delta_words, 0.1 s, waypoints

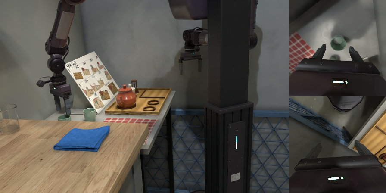R 244 384 1656, 0 100 0, -93 0 -37, 110. L -400 424 1236, 0 100 0, -69 0 72, 78. Base. Camera 515, -2 30 95, 100 7 0

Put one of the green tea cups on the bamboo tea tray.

R right 0 tipaway 0 L left 2 down 22 tipaway 0 B500500500
